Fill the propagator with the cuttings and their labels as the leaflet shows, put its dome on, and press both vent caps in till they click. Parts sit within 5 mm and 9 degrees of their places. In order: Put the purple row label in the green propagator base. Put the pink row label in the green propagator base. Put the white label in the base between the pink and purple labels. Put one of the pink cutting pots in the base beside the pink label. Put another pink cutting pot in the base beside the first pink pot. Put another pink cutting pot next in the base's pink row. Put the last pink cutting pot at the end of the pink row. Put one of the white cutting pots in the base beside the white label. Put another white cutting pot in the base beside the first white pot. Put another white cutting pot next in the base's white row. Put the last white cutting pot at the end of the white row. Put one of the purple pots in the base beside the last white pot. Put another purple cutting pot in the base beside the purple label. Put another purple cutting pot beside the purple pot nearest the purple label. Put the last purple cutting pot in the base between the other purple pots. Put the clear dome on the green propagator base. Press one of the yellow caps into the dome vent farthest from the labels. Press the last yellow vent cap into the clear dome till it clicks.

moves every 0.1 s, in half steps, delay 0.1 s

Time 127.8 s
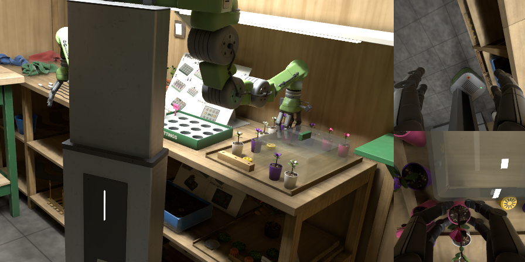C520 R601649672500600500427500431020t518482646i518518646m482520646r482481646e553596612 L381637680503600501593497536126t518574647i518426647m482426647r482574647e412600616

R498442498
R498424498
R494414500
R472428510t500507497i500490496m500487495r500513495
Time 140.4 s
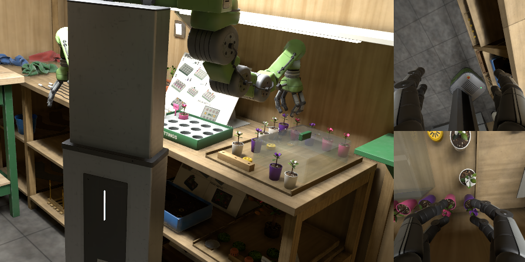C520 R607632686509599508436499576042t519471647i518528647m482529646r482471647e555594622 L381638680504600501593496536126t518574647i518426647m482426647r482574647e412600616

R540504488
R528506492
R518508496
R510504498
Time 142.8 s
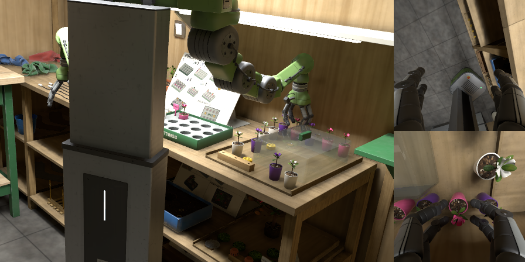C520 R615645685509599508436499576042t519471647i518528647m482529646r482471647e559595621 L381637679503600501593496536126t518574647i518426647m482426647r482574647e412600616

R498518498
R498514496
R498506496500500500500
hold
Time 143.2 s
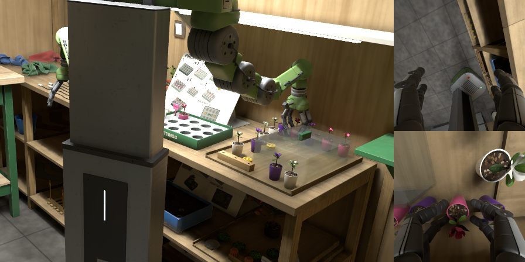C520 R615650685510599508435500576042t519471647i518528647m482529646r482471647e559597620 L381638680503600501593496536126t518574647i518426647m482426647r482574647e412600616

hold
Rt500503500i500497500m500498500r500503500
Rt500509500i500491500m500492500r500509500
Rt500513500i500488500m500489500r500512500
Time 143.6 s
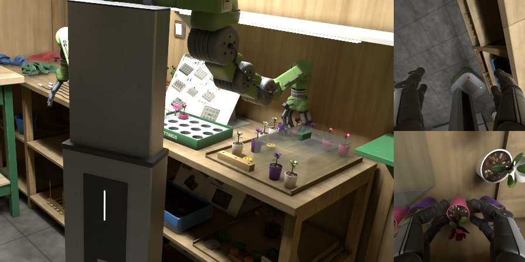C520 R615650685509599508436500576038t519473647i518527647m482528646r482473647e559597620 L381637679503600501593496536126t518574647i518426647m482426647r482574647e412600616

Rt500512500i500488500m500489500r500512500
Rt500506500i500494500m500494500r500506500
Rt500504498i500494497m500495498r500506497
Rt500508496i500487494m500488495r500512495
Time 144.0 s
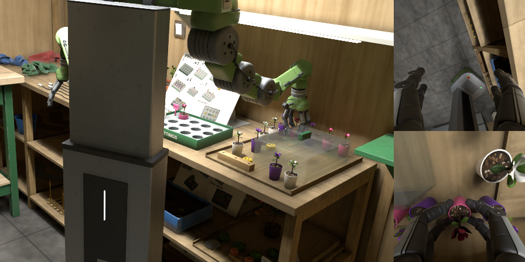C520 R615650685509599508436500576022t519482648i518520648m482521647r482480648e559597620 L381637679504600501593496536126t518574647i518426647m482426647r482574647e412600616

Rt500511495i500482492m500483493r500517493
hold
Ri500484494
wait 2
R500486498
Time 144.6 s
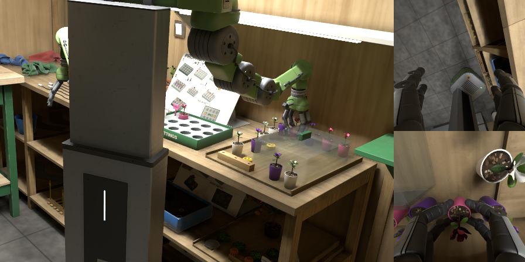C520 R615650685509599508436500576019t519483646i518518646m482519646r482481646e559597620 L381637679503600501593496536126t518574647i518426647m482426647r482574647e412600616

R500472496
R500452496
R500440496
R500420500
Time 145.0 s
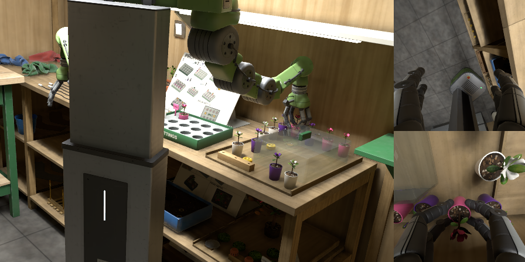C520 R615646685509599508436500576019t519483646i518518646m482519646r482481646e559596620 L381638680503600501593497536126t518574647i518426647m482426647r482574647e412600616

R494412500
R466428504
R434456507
R412482513498496500500
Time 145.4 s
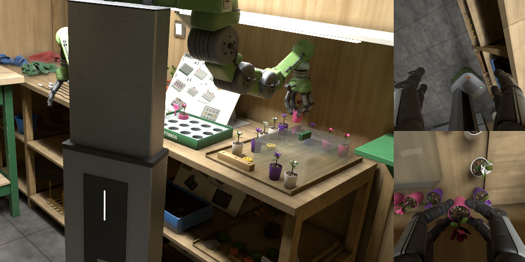C520 R613630685510599509436500577019t519483646i518518646m482519646r482481646e559591622 L381637679503600501593497536126t518574647i518426647m482426647r482574647e412600616

R404492515498494500500
R402500515498494502500
R404502515498496502500
R404502515500496502500
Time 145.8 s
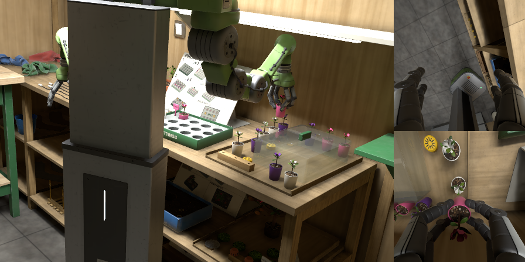C520 R594627688510599509433500574019t519483646i518518646m482519646r482482646e549596622 L381638680503600501593497536126t518574647i518426647m482426647r482574647e412600616

R404502513500494502500
R404502511
R402504511498494500500
R404502513500494500500
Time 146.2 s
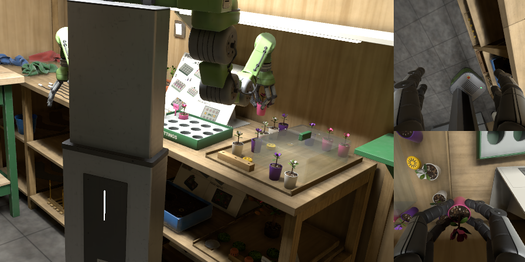C520 R575628691509599509431500572019t519483646i518518646m482519646r482482646e539600622 L381638680503600501593497536126t518574647i518426647m482426647r482574647e412600616

R404502515500494502500
R406500515500496502500
R406500515500496502500i501485494m501486495r501516493
R408498513500494500500
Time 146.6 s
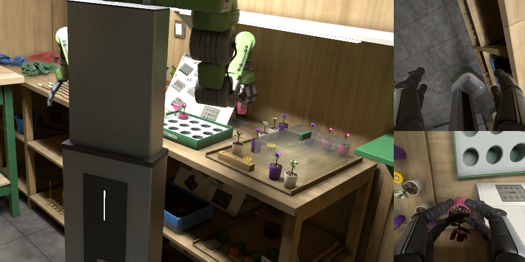C520 R555629695509599509428500570019t519483646i518518646m482519646r482482646e529602622 L381638680504600501593496536126t518574647i518426647m482426647r482574647e412600616

R408500511500494500500
R406498511500494500500
R404498513500496502500
R404500515
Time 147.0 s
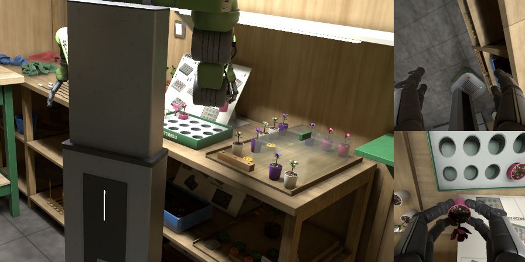C520 R536629698509599509426500567019t519483646i518518646m482519646r482482646e520602623 L381638680504600501593496536126t518574647i518426647m482426647r482574647e412600616

R408504515500498502500t499510496i501485494m501486495r501515494
R414518513
R426534509
R452550504
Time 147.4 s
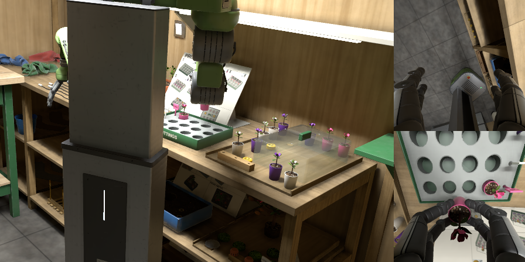C520 R516630701508599509425500566018t519483646i518518646m482519646r482482646e512603625 L380638680504600501593496536126t518574647i518426647m482426647r482574647e412600616

R480556500i501485494m501486495r501515494
R494550498i501485494m501486495r501515494
R500536498i501485494m501486495r501515494
R500518498i501485494m501486495r501515494
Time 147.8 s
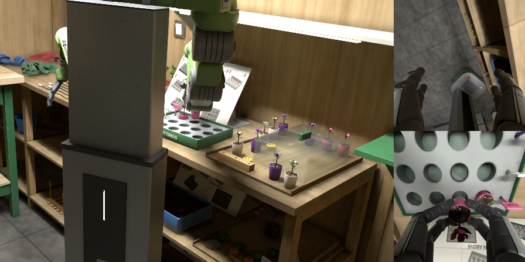C520 R509641702508599509425500566018t519484646i518518646m482519646r482482646e509609625 L380638680504600501593496536126t518574647i518426647m482426647r482574647e412600616

Ri501485494m501486495r501515494
Ri501485494m501486495r501515494
Ri501485495m501486495r501515495
Ri501485495m501486495r501515495
Ri501485494m501486495r501515494
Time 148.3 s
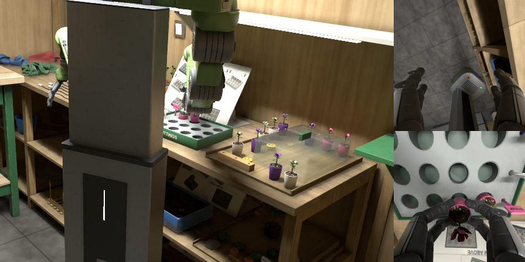C520 R509644702508599509425500566018t519484646i518518646m482519646r482482646e509610624 L380638680504600501593496536126t518574647i518426647m482426647r482574647e412600616

R504498496i501485494m501486495r501516494
R504498496i501485494m501486495r501516494
R504498496i502485494m502486495r502515494
Ri502485494m502486495r502515494
Ri502485494m502486495r502515494
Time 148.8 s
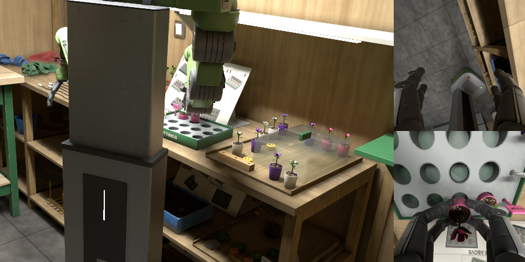C520 R510644702508599509425500566018t519484646i518518646m482519646r482482646e509610624 L380638680504600501593496536126t518574647i518426647m482426647r482574647e412600616

Ri502485495m502486495r502515495
R500500498i502485495m502486495r502515495
R500502498t498510496i502485495m502486495r502515495
R500504496i502485494m502486495r502516494
R500506496i502485494m502486495r502515494
R500508496t499510496i502484494m502486495r502515494
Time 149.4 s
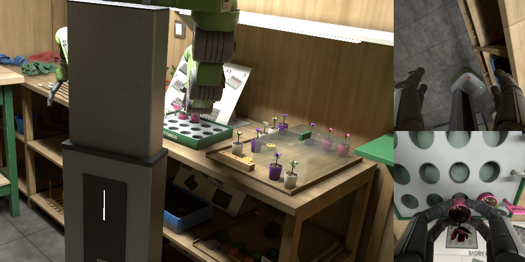C520 R510645702508599509425500566019t519483646i518518646m482519646r482482646e509611624 L380638680504600501593496536126t518574647i518426647m482426647r482574647e412600616

R500510498i502485495m502486495r502515495
R502510498i502485495m502486495r502515495
R502510498i502485495m502486495r502515495
R502510498i502485494m502486495r502515494
